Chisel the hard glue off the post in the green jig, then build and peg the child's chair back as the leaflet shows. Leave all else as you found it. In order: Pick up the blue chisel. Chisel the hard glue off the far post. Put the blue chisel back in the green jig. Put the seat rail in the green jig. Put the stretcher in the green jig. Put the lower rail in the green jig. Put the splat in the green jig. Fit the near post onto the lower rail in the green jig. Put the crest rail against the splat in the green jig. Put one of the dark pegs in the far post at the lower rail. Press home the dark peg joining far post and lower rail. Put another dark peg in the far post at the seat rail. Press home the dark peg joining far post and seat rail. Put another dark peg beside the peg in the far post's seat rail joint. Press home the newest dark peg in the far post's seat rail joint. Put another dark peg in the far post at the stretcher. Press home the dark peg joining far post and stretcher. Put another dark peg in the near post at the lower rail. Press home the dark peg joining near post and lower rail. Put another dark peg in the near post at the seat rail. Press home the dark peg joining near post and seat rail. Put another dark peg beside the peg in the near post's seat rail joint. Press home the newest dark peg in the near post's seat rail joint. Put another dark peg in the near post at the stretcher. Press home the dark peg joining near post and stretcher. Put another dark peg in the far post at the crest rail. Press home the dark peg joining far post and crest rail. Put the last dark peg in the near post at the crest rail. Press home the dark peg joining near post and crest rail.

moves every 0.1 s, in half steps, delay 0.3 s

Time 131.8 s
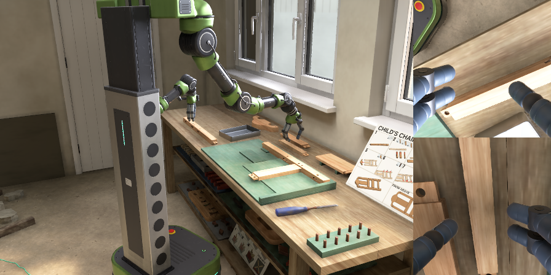C518 R613676767500600500407500464043t500470644i512530646m488530646e533605705 L473654815499600500518500598051t500534645i512466647m488467646e409626742

R500522500
R499518502
R497516501
R497516501
R498518499e507496507
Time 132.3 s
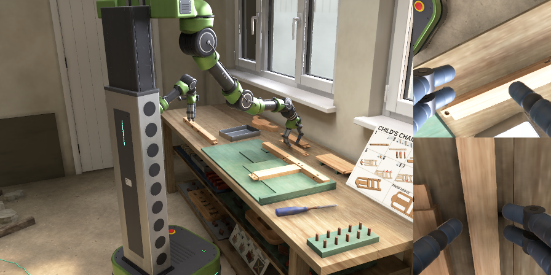C518 R614683768499600500407499464039t500471645i512528646m488528646e535603706 L473654815499600500518500598051t500534645i512466647m488467646e409626742

R501516498
R499510497
R499504497
hold
hold
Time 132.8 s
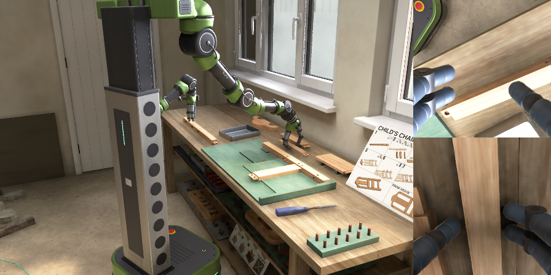C518 R614687768500600500407500464041t500470645i512528647m488528646e536602708 L473655815499600500518500598051t500534645i512466647m488467646e409627742

hold
Rt500505500i500495500m500495500
hold
Rt500505500i500495500
Rt500505500i500495500m500495500
Rt500505500i500495500m500495500
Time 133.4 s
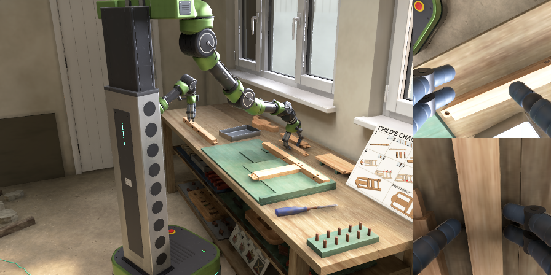C518 R614688768500600500407500464037t500472646i512527647m488527646e536602708 L473654815499600500518500598051t500534645i512466647m488467646e409627742

Rt500505500i500499500m500495500
Rt500507498i500495499m500496499
Rt500519492i500485495m500486495
Rt500530484i500475490m500476490
Rt500532482i500473488m500474488
Rt500531484i500472488m500473488
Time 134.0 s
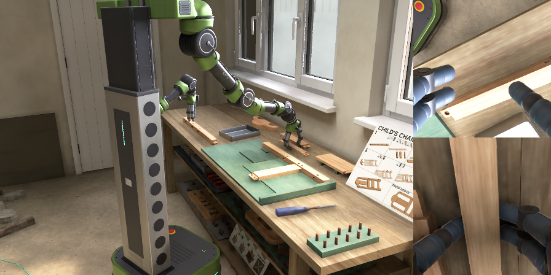C518 R614688768500600500407500464029t500477646i512523647m488522647e536602708 L473654815499600500518500598051t500534645i512466647m488467646e409627742

Rm500472488
R498494499
R498480499
R499460497
R499438497
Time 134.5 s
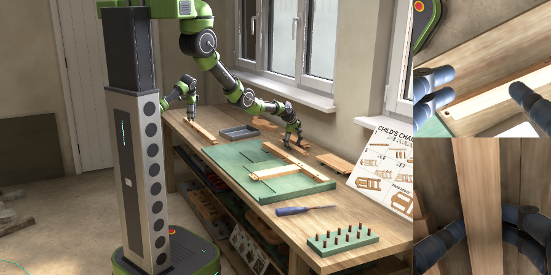C518 R614688768499600500407499464025t500480644i512522646m488522646e536602708 L473654815499600500518500598051t500534645i512466647m488467646e409627742

R498422492500502500500
R494418480500506500500
R489428462500512500500
R484448437500520500500
R481468416500528500500
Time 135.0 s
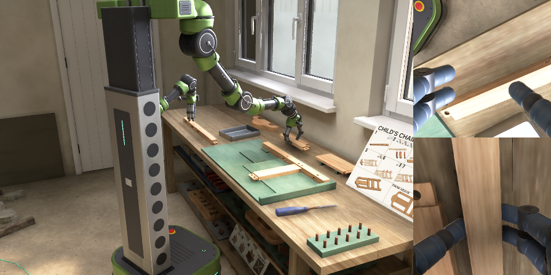C518 R614680768500600500407500464025t500480644i512522646m488522646e534605705 L473654815499600500518500598051t500534645i512466647m488467646e409627742

R477482404499534502500
R475488400499536502500
R473488399499536502500
R472488396498536499500
R472486393498536499500
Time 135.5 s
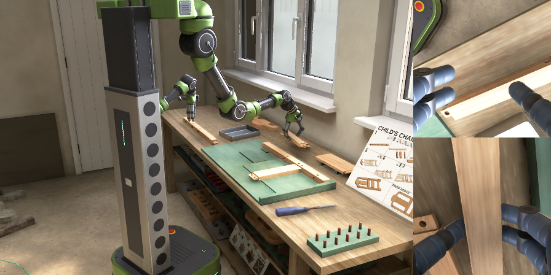C518 R610669753500600501402500481025t500480644i512522646m488522646e526614696 L473654814499600500518500598051t500534645i512466647m488467646e409627742

R473486392498536499500
R474486390499536502500t500529486i500471488
R474486390499536502500
R474486390499536502500
R474486390499536502500
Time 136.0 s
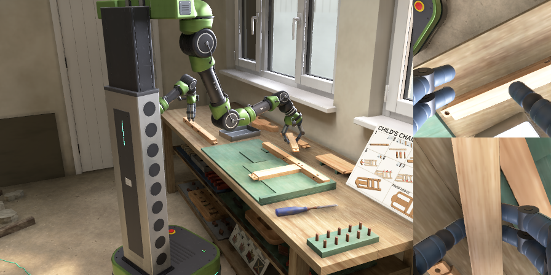C518 R605667733500600501400500505025t500480644i512522646m488522646e516621685 L473654815499600500518500598051t500534645i512466647m488467646e409627742

R471488390499536502500
R469490394499536502500
R470492397500536500500
R472494396500536500500
R474500397500536500500
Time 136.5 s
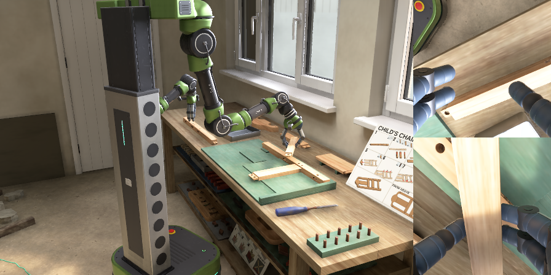C518 R600664707500600501406499533025t500480644i512522646m488522646e508624676 L473654814499600500518500598051t500534645i512466647m488467646e409627742

R476506398499534502500
R475512400501534503500
R473514399501536503500
R472514400502536501500
R470512399502536501500
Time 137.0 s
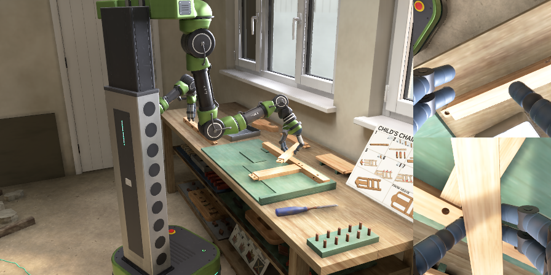C518 R595664688500600502416499554025t500480644i512522646m488522646e500626669 L473654814499600500518500598051t500534645i512466647m488467646e409627742

R473512403502536501500
R474510404502536501500
R475508407502536501500
R475506407502536501500
R472510408502536501500t500529487i500471487m500471487
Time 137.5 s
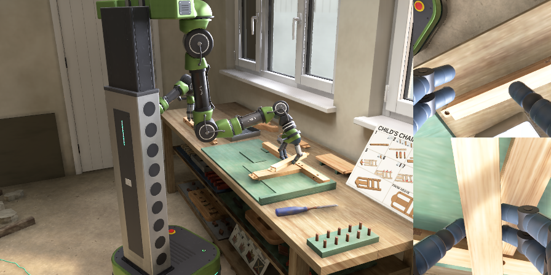C518 R589668665499600504435496576025t500480644i512522646m488522646e494627666 L473654814499600500518500598051t500534645i512466647m488467646e409627743

R471514409502534501500
R475528424501528503500
R481542445499520502500
R489550469
R494550487
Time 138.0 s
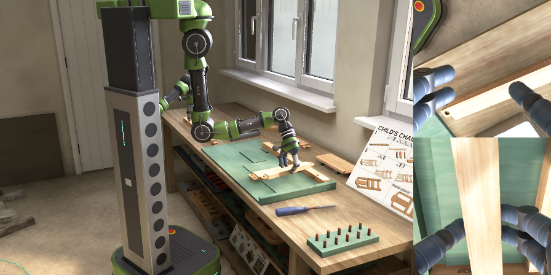C518 R583670646499600507457494590025t500479644i512522646m488521646e491627666 L473654814499600500518500598051t500534645i512466647m488467646e409627743

R498534496
hold
hold
hold
hold
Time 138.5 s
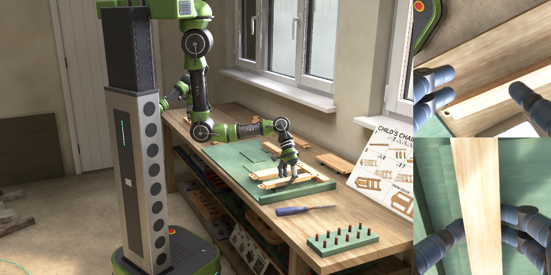C518 R582680640499600506463494593025t500479644i512521646m488521646e490627665 L473654814499600500518500598051t500534645i512466647m488467646e409627743

R500500500
R502504501
R502508501500502500500
R502510501
R500510500
R500512500
R499510502
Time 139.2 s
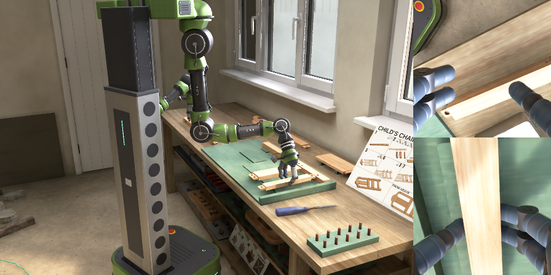C518 R582681640499600506463494593025t500479644i512521646m488521646e491627665 L473654814499600500518500598051t500534645i512466647m488467646e409627743

R497508501
hold
hold
hold
R500500500
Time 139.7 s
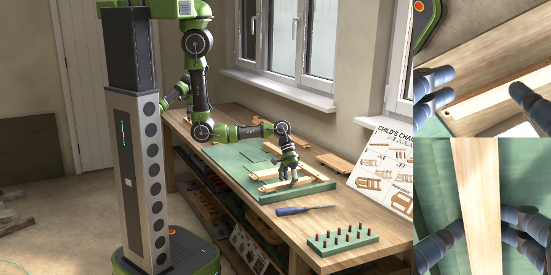C518 R582683641499600506464494593025t500479644i512521646m488521646e491627665 L473654814499600500518500598051t500534645i512466647m488467646e409627743

R503500502
R506500502
R508500503
R509500504
R511500505
R513500506
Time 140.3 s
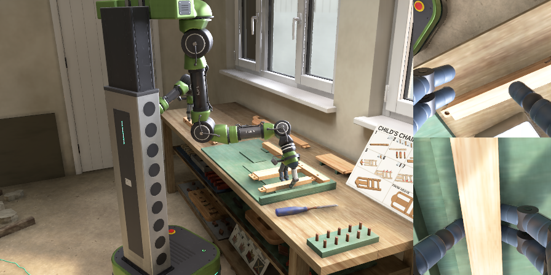C518 R583684641499600506464494593025t500479644i512522646m488521646e491627665 L473654814499600500518500598051t500534645i512466647m488467646e409627743

R517500507
R521502509
R525502509t500531484i500473489m500474489
R529502510
R531502511
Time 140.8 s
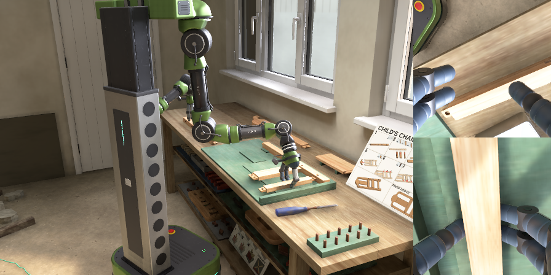C518 R584684641498600505464494593025t500479644i512522646m488521646e493627665 L472654814500600500518500598051t500534645i512466647m488467646e409627743

R535500513
R536500514
R536500514
R525500509
R517500507
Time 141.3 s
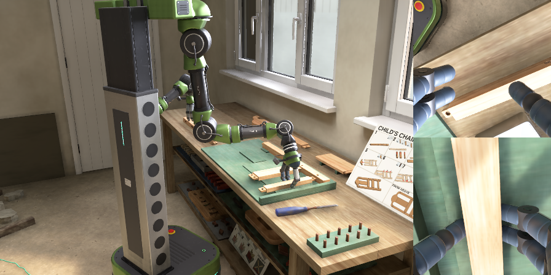C518 R585684642498600505464494593025t500480644i512522647m488522646e495627665 L472654814500600500518500598051t500534645i512466647m488467646e409627743

hold
hold
hold
hold
R511500505
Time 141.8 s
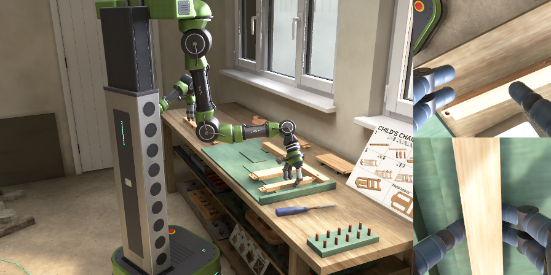C518 R588684643498600505464494593024t500480643i512522647m488522646e497626665 L472654814500600500518500598051t500534645i512466647m488467646e409627743

R509498504501500498500
R506498502
R504498501500500500500
R502498501499500502500
R499498502
hold
R497498501499500502500
R497498501
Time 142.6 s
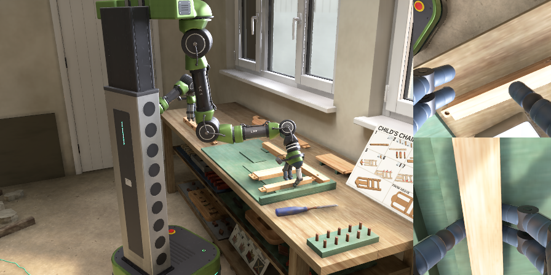C518 R588684643497600505464494593024t500480643i512522647m488522646e497626665 L473654814499600500518500598051t500534645i512466647m488467646e409627743

hold
hold
hold
hold
R500500500
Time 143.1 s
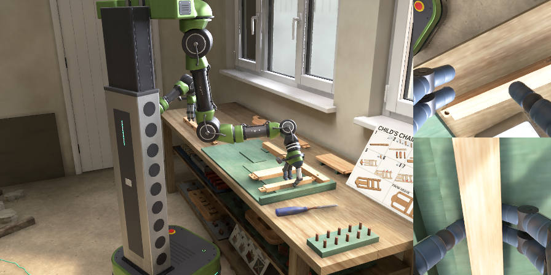C518 R587684643496600504464494593024t500480643i512522647m488522646e497626665 L473654815499600500518500598051t500534645i512466647m488467646e409627743

R504500501
R509500501
R511500502
R511500502
R509500501
R507500500
